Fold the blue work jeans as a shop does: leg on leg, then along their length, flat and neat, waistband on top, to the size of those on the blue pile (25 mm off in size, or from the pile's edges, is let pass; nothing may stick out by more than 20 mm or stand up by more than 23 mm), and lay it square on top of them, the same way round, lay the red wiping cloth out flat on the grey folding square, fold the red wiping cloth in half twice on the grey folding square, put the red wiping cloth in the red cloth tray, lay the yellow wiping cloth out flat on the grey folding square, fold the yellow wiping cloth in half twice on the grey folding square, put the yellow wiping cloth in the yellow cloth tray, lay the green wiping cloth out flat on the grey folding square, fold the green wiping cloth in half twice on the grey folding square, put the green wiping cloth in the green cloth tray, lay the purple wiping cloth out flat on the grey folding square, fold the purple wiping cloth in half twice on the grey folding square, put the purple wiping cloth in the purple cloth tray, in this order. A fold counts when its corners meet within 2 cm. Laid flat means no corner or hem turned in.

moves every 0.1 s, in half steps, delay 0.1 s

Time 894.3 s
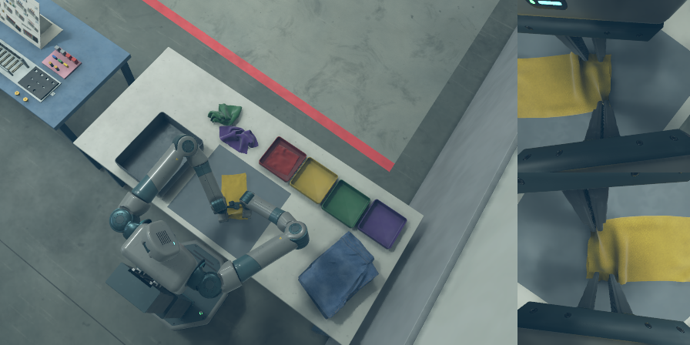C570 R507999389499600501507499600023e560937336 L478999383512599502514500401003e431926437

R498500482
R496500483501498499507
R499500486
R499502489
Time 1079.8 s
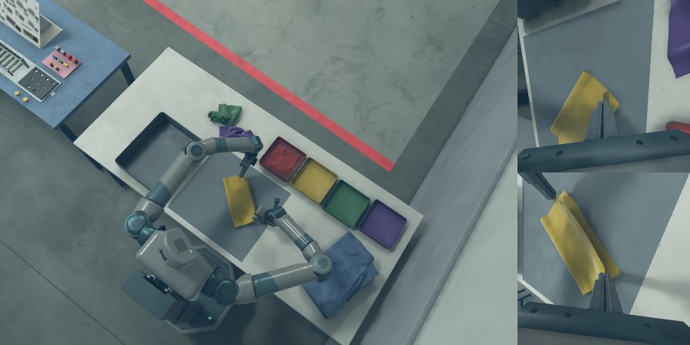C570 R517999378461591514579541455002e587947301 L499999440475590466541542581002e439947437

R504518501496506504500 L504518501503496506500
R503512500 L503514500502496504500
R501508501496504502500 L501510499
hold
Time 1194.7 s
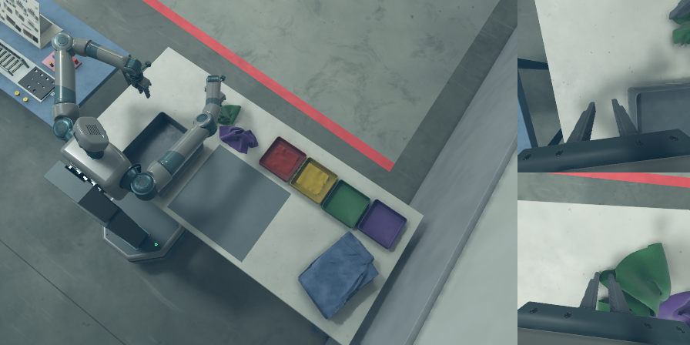C570 R459999556502600499575498434020e452951476 L359999548500600500583500445040e277919564

hold
R502504491
hold
hold
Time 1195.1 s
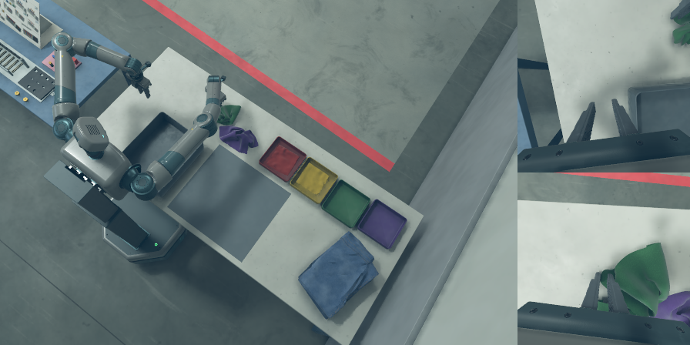C570 R459999555502600499575498434017e452951476 L359999548500600500583500445040e277919564

hold
R500504494501500501505
R500504497501500501508
R497504497
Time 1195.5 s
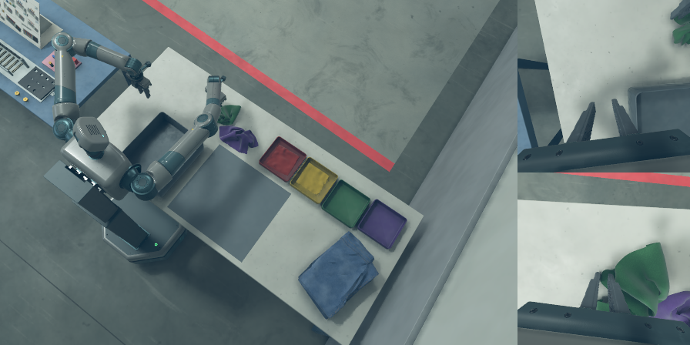C570 R459999555502600499575498434025e452951475 L359999548500600500583500445040e277919564

R496504499501500501503
R494502500503500503500
R494502500504500504504
R494502500
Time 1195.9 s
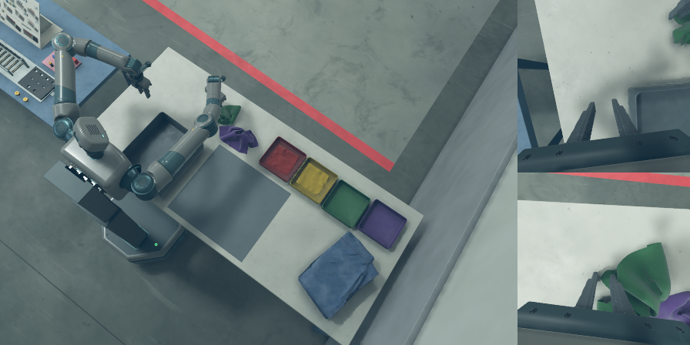C570 R459999556501600500575499434032e453951475 L359999548500600500583500445040e277919564

R496502499505500507500
R496502499508500510500
R497502497510500512500
R497500497512500514500
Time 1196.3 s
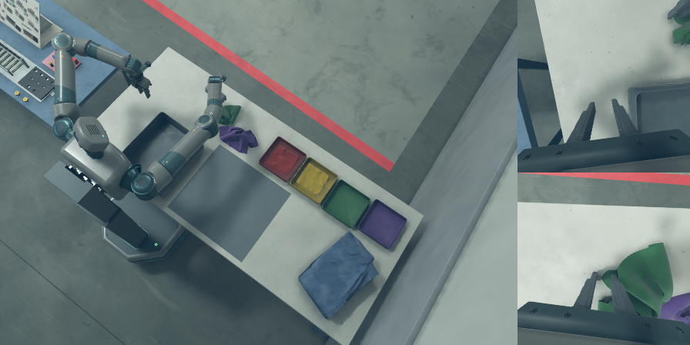C570 R458999556499600502575503433032e454951474 L359999548500600500583500445040e277919564

R498502496512500514500
R498502496509500511500
R498504496506500508500
R498504496
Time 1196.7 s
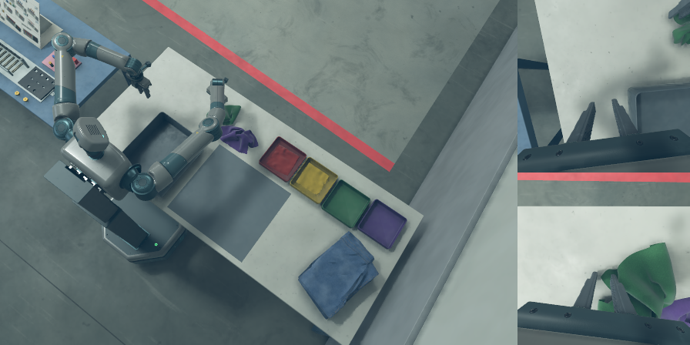C570 R458999556493599508574510434032e458951470 L359999548500600500583500445040e277919564

hold
hold
R498506496497500497503
R500508497493500493503
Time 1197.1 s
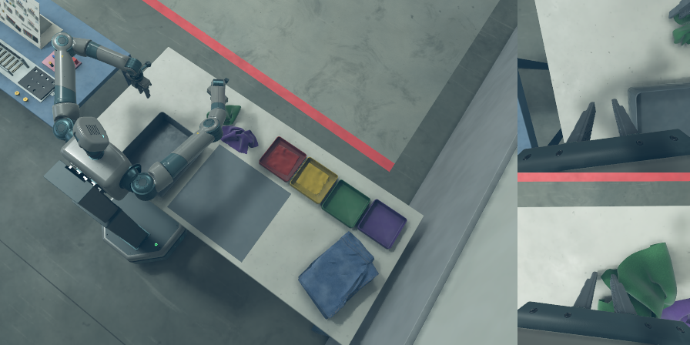C570 R458999556492599508574512434032e459951469 L359999548500600500583500445040e277919564

R500508497488500489495
R500510497487500485493
R498508496488500486500
R498508496491500489500
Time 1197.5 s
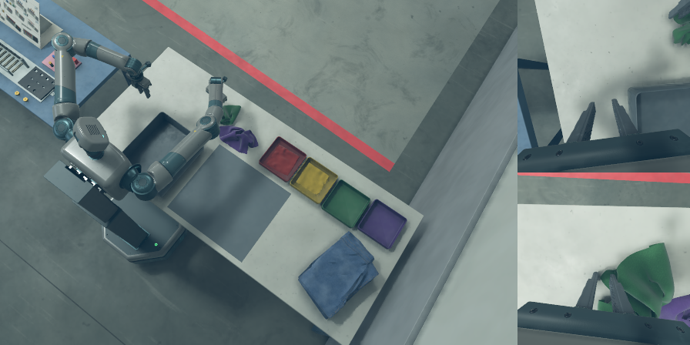C570 R458999556498600503575503433027e455951473 L359999548500600500583500445040e277919564

R500506494
R500506494497500497500
hold
R500504494500500500497
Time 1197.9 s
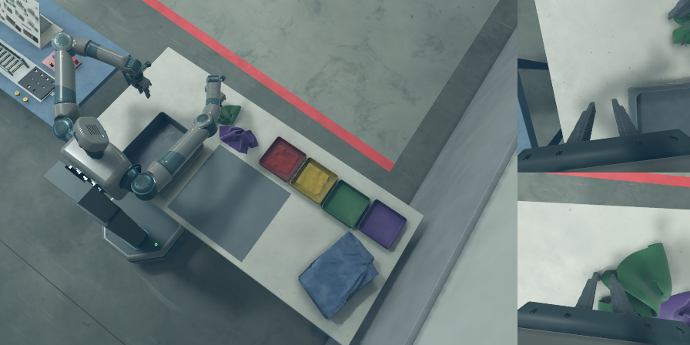C570 R459999556502600499575498433027e452951475 L359999548500600500583500445040e277919564

Re490504508
R500504494500500500497
R501504493
R501504493500500500496
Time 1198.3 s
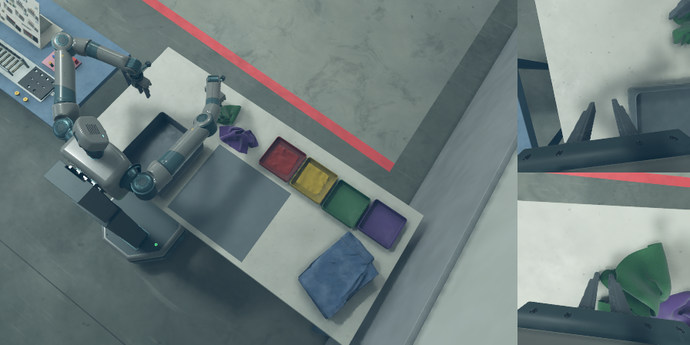C570 R459999556502600499575498433022e452951476 L359999548500600500583500445040e277918564

R502504491
R504504493500500503497
R505504491
R505504491500500503497
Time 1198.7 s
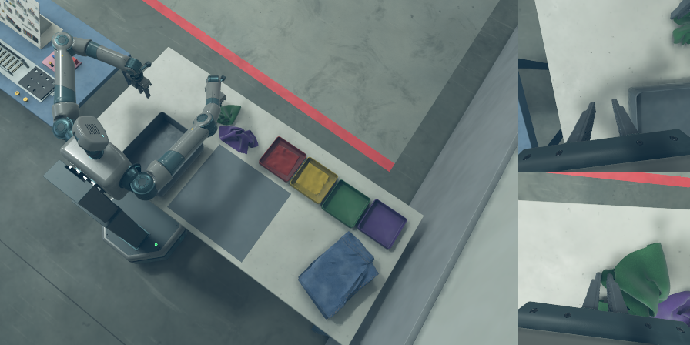C570 R459999556502600499575498433014e452950475 L359999548500600500583500445040e277918564

R507504490500500500500
R505504491500500500497
R505504491
R505504491500500500497
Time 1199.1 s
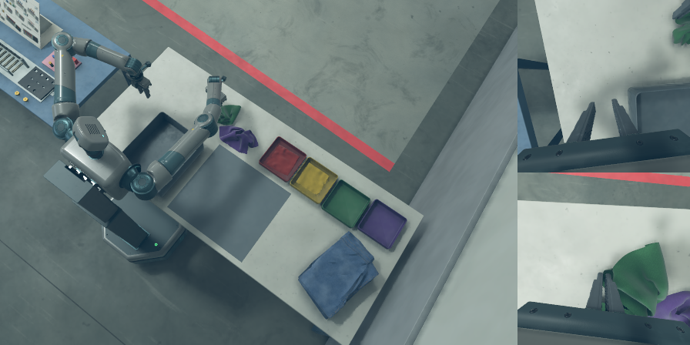C570 R460999555502600499575498433007e453950475 L359999548500600500583500445040e277918564

R507504490
R507502490500500500504
R507502490
R505502491
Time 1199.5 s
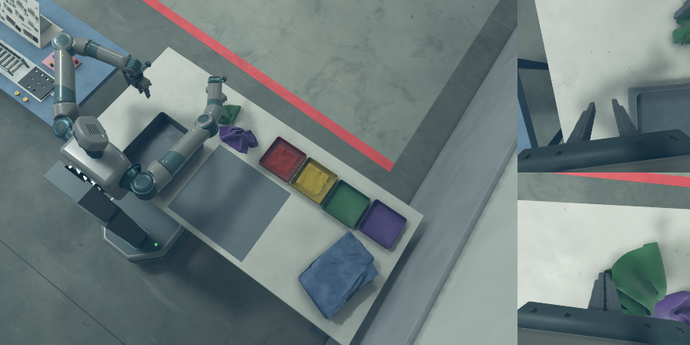C570 R461999554502600499575498433002e453950474 L359999548500600500583500445040e277918564

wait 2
R500502494500500500495
hold
R501502493
hold
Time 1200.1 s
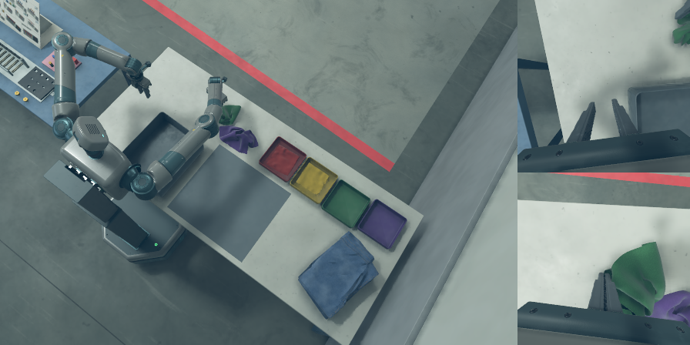C570 R461999554502600499575498433002e454950474 L359999548500600500583500445040e277918564

hold
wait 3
R500496494
R500490494
R500476494500500497500
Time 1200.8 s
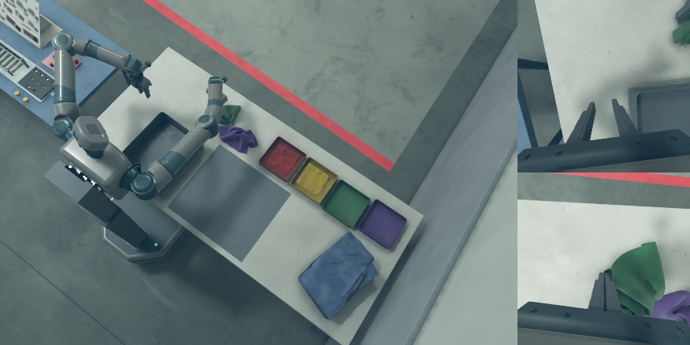C570 R461999553502600499575498433002e454950473 L359999548500600500583500445040e277918564

R500462494501500496500
R500448492501500493500
R499442489502500491500
R499440489501498490500e507452495 Le503502500
